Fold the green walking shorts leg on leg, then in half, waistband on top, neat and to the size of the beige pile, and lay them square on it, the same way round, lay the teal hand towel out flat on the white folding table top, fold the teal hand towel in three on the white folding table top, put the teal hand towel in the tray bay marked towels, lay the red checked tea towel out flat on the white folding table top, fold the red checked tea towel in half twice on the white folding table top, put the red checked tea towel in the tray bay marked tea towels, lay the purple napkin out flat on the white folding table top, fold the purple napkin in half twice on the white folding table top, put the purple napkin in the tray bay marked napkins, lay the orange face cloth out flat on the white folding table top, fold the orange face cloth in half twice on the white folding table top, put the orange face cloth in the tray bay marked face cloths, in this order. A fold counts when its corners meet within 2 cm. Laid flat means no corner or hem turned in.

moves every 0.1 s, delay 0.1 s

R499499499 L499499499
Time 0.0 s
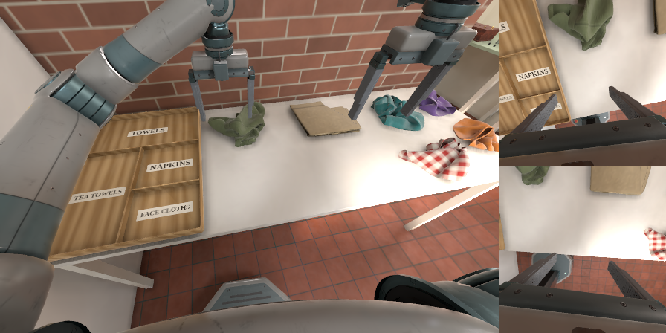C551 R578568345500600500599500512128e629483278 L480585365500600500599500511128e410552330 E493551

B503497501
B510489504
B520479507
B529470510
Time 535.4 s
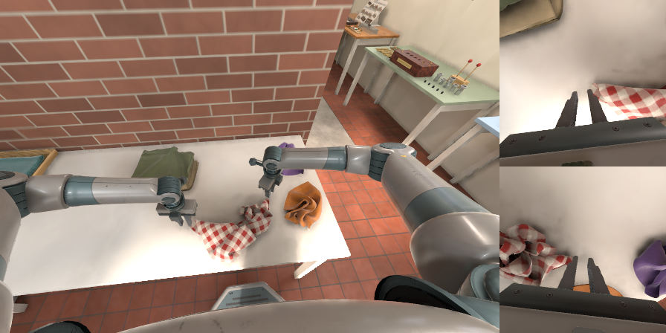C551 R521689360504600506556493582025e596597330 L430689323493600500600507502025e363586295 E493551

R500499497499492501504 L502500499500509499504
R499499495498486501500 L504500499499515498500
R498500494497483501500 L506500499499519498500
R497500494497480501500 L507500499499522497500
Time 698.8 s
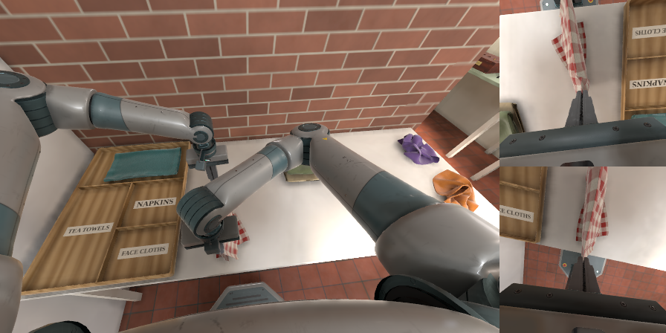C551 R473648286500600500598500518003e537588339 L462648348501600500402501482003e387547321 E493551

R493499498
hold
hold
hold
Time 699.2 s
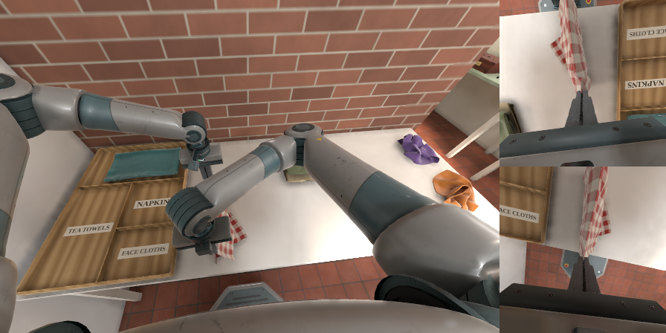C551 R470648286500600500598500518003e535588339 L459648348501600500402501482003e386547320 E493551

hold
L500499499
hold
hold
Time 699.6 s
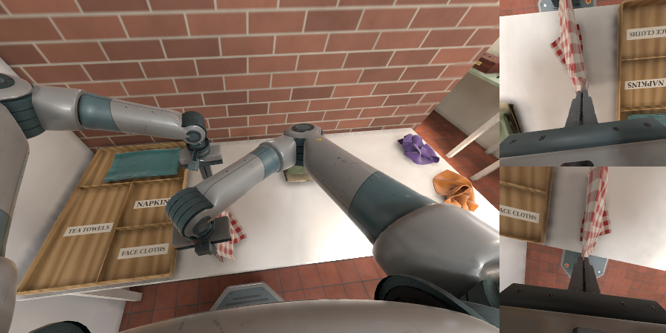C551 R470648286500600500598500518003e535589339 L459648347501600500402501482003e386547320 E493551

hold
hold
hold
hold
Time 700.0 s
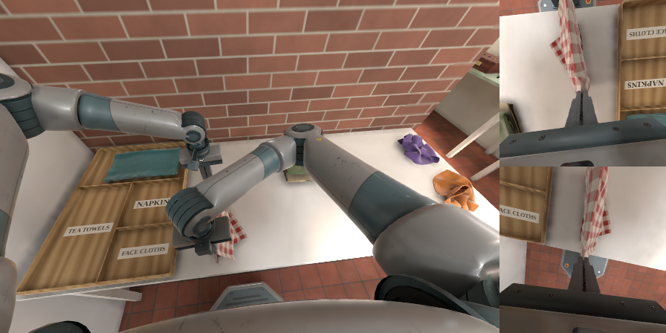C551 R470648286500600500598500518003e535589339 L459648348501600500402501482003e385547320 E493551

hold
hold
hold
hold
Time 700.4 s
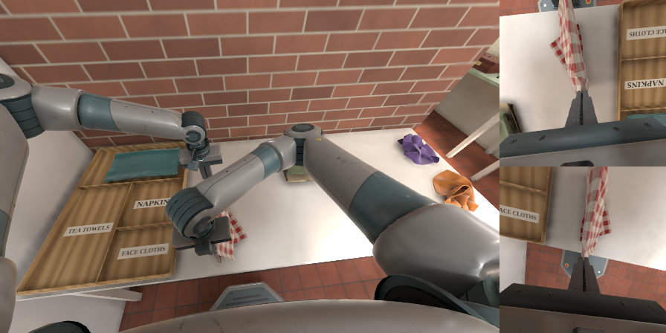C551 R470648286500600500598500518003e535589339 L459648348501600500402501482003e385547320 E493551

hold
hold
hold
R507497505 L507497505
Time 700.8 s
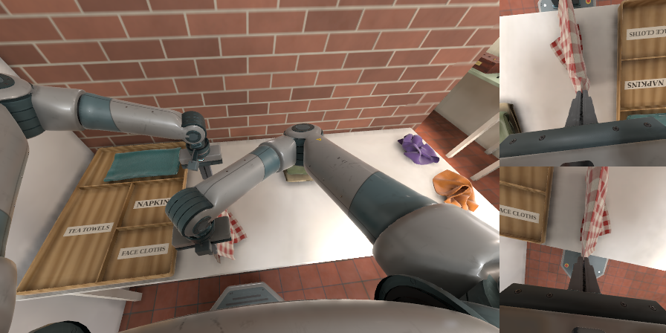C551 R470648286500600500598500518003e535589339 L459648348501600500402501482003e385547320 E493551

R513495512 L513496512
R520492520 L521493521
R526491526 L526492527
R529491529 L530492530e534500516
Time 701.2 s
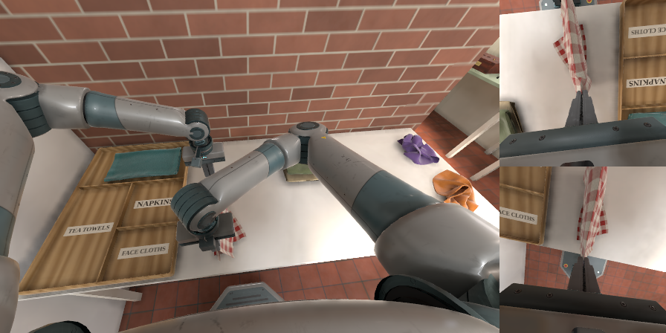C551 R473647289500600500598500518003e540587340 L462647351501600500402501482003e389547322 E493551

R530492529 L531493530e537499516
R532494526 L532493528e537500515
R534496524 L532494526
R534497523 L533495523
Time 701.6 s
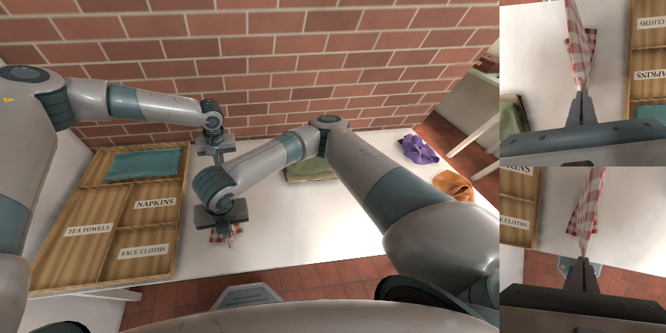C551 R481645298500600500598500518003e552584343 L470646360500600499402500482003e399547326 E493551

R533498522500500499500 L533497521
R532499520 L533499519
R532500520 L532499518
R533500518 L533499517
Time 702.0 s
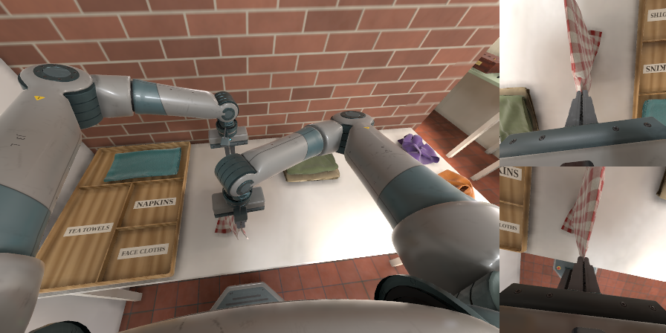C551 R491644305500600500598500518003e566581343 L480645367500600499402500482003e409549330 E493551

R532499517 L532498515
R528499513 L528499512e533504506
R523498509 L523499508e526503504
R515499505 L514499505
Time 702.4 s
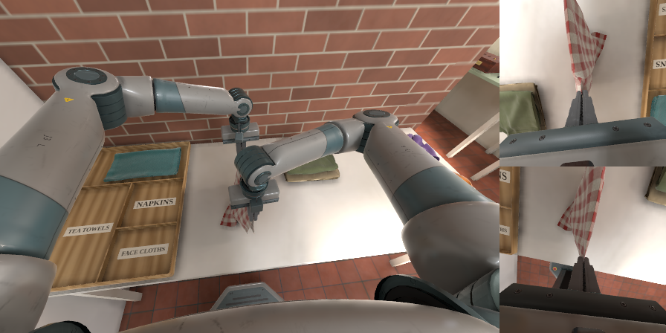C551 R501644311500600500598500518003e579579341 L490645373500600499402500482003e420551332 E493551

hold
hold
hold
hold
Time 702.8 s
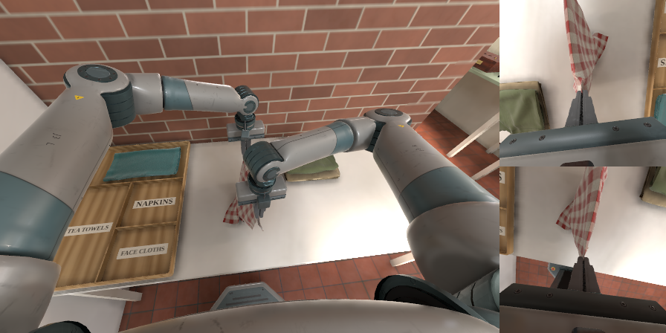C551 R505643312500600500598500518003e584578341 L494644374500600500402500482003e423550333 E493551

L500499499
hold
hold
hold
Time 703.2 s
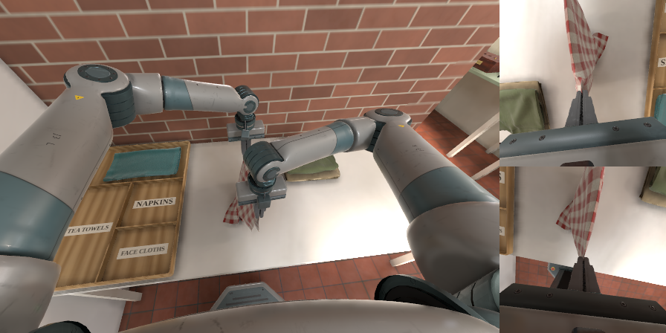C551 R505643312500600500598500518003e584578341 L494644374500600500402500482003e424550333 E493551

hold
R491504496 L490504496
R481510494 L480510494
R468518493 L466519491
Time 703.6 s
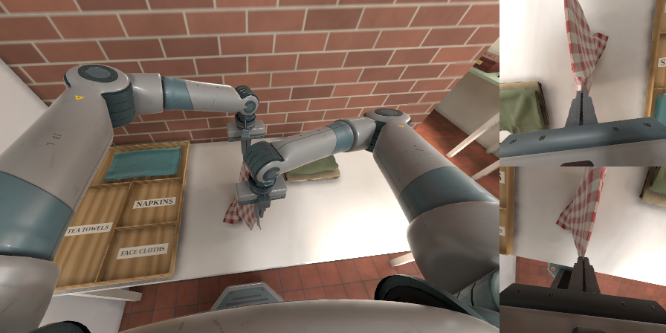C551 R504644312500600500598500518003e581579341 L493644374500600500402500482003e421550332 E493551

R457524493501500498500e453517503 L456526490500500498500
R450530492501500497500e442520502 L450532489501499497500
R447534491502500495500 L449535490501500495500
R449536490502500495500 L452537490501500494500
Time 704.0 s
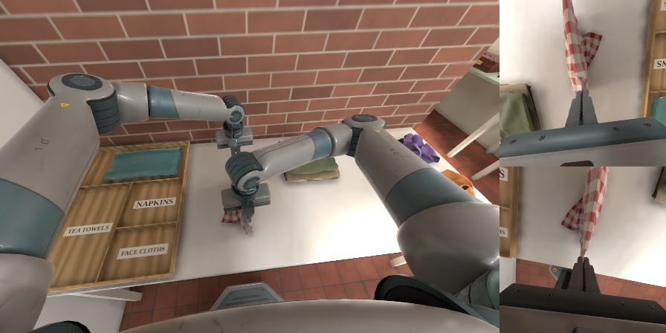C551 R492653310503600500598497518003e565586342 L480653371502600501402502482003e408556329 E493551

R452536490502500495500 L455536490501500494500
R457535491501500496500 L458535491501500495500e461522483
R461535492501500496500 L461534491501500495500e465521483
R464534493501500496500 L462534492501500496500e469521483
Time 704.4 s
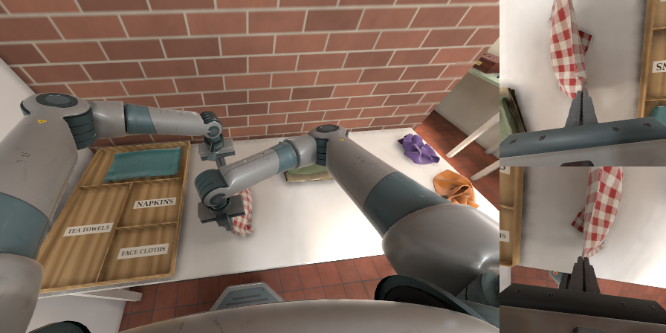C551 R479663308508600501598492518003e551592340 L468664369508600501402508482003e398561325 E493551

R466534492502500496500 L463534493501500496500e471523483
R466532493502500497500 L464533494501500496500e473522483
R467531492501500497500 L466530496501500496500
R468529494501500497500 L469528496501500496500
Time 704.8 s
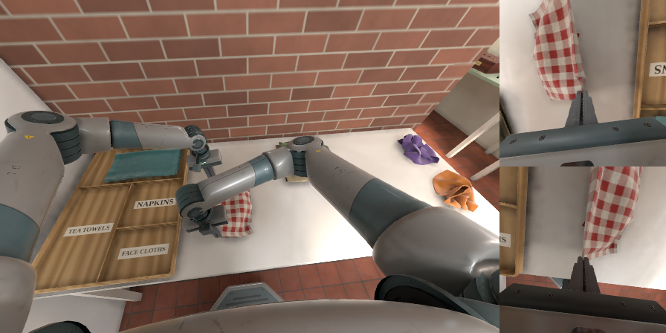C551 R467674306513599502597487518003e537598335 L456675367512599502402512482003e388568320 E493551

R470528494501500496500 L471527495501500496500
R474527495502500496500 L475526495501500496500
R477526495 L477525495501500496500
R482522496501500497500 L482521496501500496500
